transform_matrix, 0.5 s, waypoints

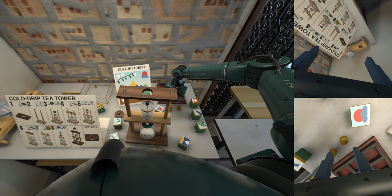R 517 -302 108, -1 0 -100, 69 72 -1, 46. L 385 398 415, 43 19 -88, -42 91 -1, 107. Base. Head -15 48. Camera 105 -20 651, 65 -17 -74, -26 -97 0
right matrix: -0.720 0.694 -0.007 0.517 0.694 0.720 -0.002 -0.302 0.004 -0.006 -1.000 0.108; gripper: 0.046
left matrix: -0.798 -0.423 0.429 0.385 -0.375 0.906 0.195 0.398 -0.471 -0.006 -0.882 0.415; gripper: 0.107
base: 0.000 0.000 0.000
head: -0.261 0.839

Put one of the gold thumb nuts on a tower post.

right matrix: -0.720 0.694 -0.002 0.517 0.694 0.720 -0.001 -0.299 0.001 -0.003 -1.000 0.017
left matrix: -0.798 -0.423 0.429 0.385 -0.376 0.906 0.195 0.398 -0.471 -0.006 -0.882 0.415
head: -0.264 0.838
